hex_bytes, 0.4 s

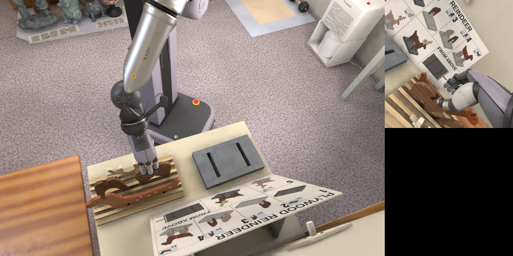R -86 629 270, 0 100 0, 34 0 -94, 26, tips 13 20 105, 18 59 105, 3 58 106, -10 59 102. Base. Camera 794, 3 85 52, 100 -4 0

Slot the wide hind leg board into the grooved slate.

80A812A13800800800AD1800800800800800800800800800800800800800800800
